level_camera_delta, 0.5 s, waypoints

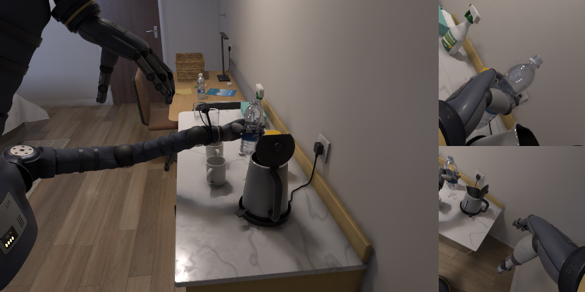R -152 175 509, 0 100 0, 99 0 11, 96, tips 15 -12 123, 21 106 124, 4 106 125, -13 107 122, -28 104 102. L 142 453 942, 92 0 -40, -40 0 -92, 11, tips 21 -37 121, 20 -70 124, 3 -57 128, -12 -59 120, -28 -69 109. Camera 697, 0 48 88, 100 0 0

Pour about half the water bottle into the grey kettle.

R499500500500500500500 L499499501500500500489t500464482i501506499m503521490r500501500l501502500
